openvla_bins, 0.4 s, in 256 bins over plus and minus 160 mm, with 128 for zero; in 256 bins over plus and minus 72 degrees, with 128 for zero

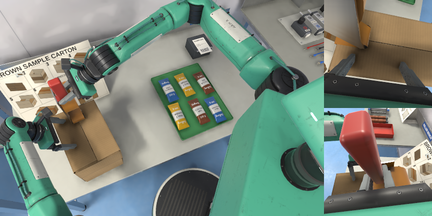R -335 -35 744, -78 52 34, -49 -85 19, 22. L -370 100 869, 43 13 89, 51 78 -36, 108. Base. Camera 1051, 7 -46 -88

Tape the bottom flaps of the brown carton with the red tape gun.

161 178 106 145 120 134 0 128 128 128 128 128 128 250 128 128 128
